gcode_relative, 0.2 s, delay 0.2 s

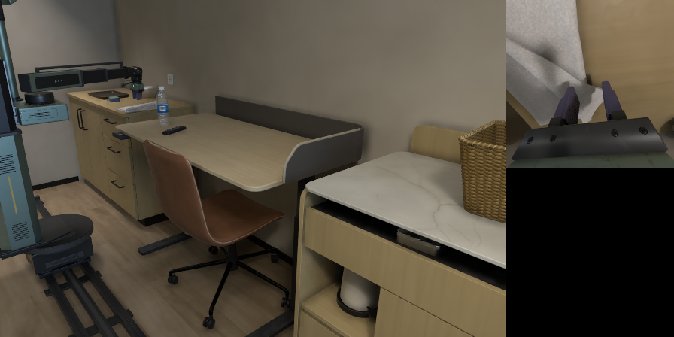R 735 294 495, -1 11 -99, -12 99 11, 39. Base. Camera -420 -2339 915, 61 72 -33, 76 -65 0

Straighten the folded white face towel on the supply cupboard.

G91 G1 X15.3 Y15.1 Z-0.2 A-2.0 B-0.4 C0.8 S43.7
